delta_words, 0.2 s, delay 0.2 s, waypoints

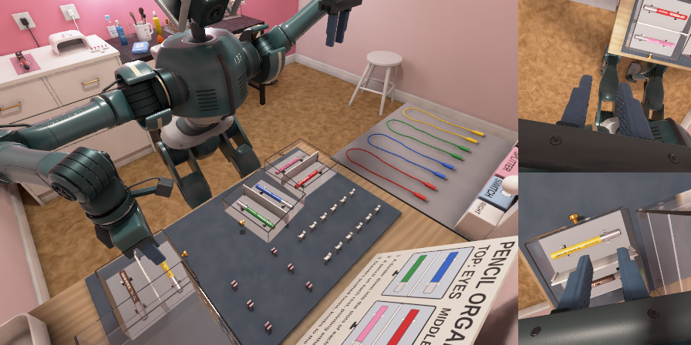R -214 458 257, 19 98 -2, 57 -13 -81, 28. L 192 244 742, 0 100 0, -76 0 -65, 28. Base. Camera 599, -2 70 71, 100 3 0

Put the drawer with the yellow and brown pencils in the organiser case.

R right 5 down 6 away 6 tipaway 1 cw 17 tipright 3 L right 0 tipaway 0 B500500500
